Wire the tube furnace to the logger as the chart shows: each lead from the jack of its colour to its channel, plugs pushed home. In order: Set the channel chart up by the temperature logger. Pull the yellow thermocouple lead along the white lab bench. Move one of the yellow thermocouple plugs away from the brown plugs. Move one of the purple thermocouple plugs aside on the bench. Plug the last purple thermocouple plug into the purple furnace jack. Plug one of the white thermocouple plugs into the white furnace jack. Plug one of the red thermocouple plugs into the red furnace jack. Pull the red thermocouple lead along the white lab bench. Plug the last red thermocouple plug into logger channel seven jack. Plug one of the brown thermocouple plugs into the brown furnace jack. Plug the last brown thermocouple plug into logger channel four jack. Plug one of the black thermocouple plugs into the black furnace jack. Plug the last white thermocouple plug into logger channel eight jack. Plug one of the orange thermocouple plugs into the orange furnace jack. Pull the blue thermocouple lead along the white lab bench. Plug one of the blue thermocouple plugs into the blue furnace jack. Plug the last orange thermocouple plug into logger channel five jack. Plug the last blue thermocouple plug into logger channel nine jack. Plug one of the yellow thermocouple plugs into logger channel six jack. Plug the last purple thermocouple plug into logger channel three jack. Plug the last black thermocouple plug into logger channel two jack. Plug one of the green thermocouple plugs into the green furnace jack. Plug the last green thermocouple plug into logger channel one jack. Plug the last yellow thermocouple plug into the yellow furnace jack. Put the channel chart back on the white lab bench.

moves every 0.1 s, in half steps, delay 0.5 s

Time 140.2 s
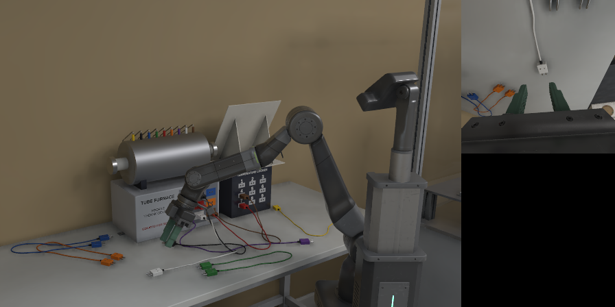C515 R447676617456587477547501412039e551576615

hold
hold
hold
hold
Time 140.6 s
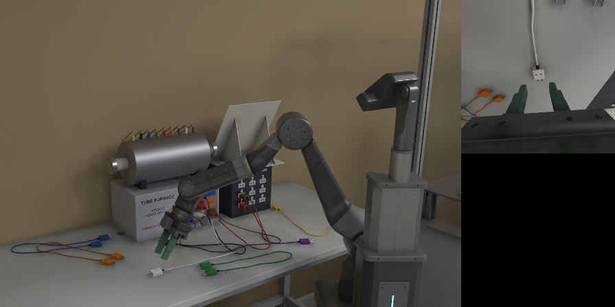C515 R445682615457587474552500414039e547579615

R500500503
R499500504
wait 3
R501504498
R500510497500498500500
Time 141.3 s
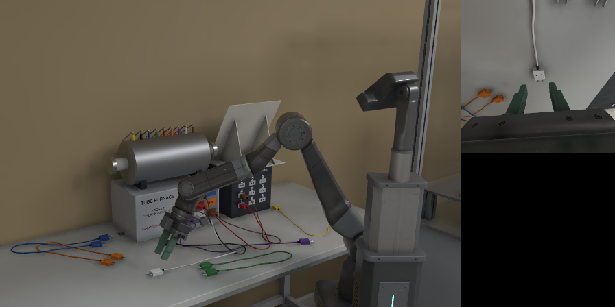C515 R445682616457587474552500414039e546579615

R499518494500494500500
R497524493500494500500
R496532492500494500500
R493538493
R494534495499496502500
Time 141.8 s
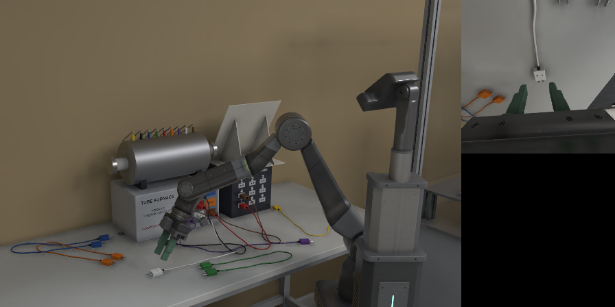C515 R445684616457587474552500415039e545580615

R495524496
R498514499500500500500
R498508499
hold
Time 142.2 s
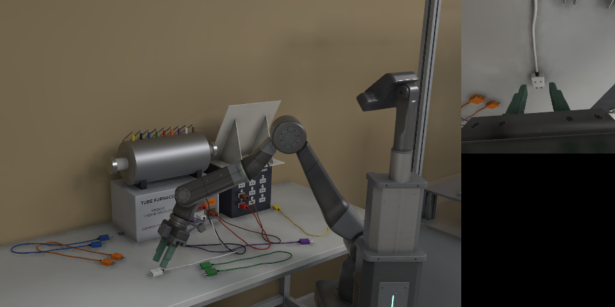C515 R444691614459587473556500417039e541583615

hold
R502498501500500500461
hold
hold
